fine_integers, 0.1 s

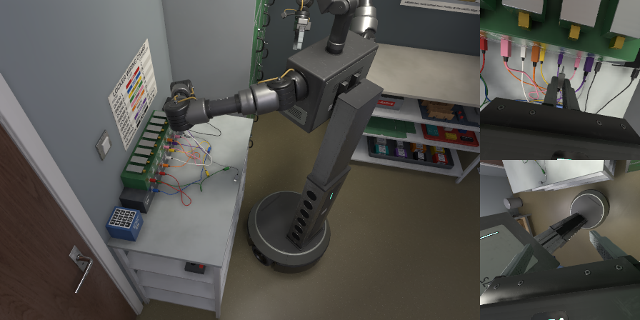R 318 -141 480, -34 44 -83, 59 -59 -55, 110. L 501 436 148, 20 13 -97, 57 -82 1, 11. Base. Camera -506 1051 1348, 44 -46 -77, -68 -73 5
31760,-14108,47959,-23841,-9581,2186,11000,50091,43588,14780,-29189,-9197,-3524,1079,0,0,0

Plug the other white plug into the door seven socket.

31690,-14018,47985,-23839,-9582,2188,11000,51221,44494,14033,-28865,-9655,-3483,0,-4,3,1
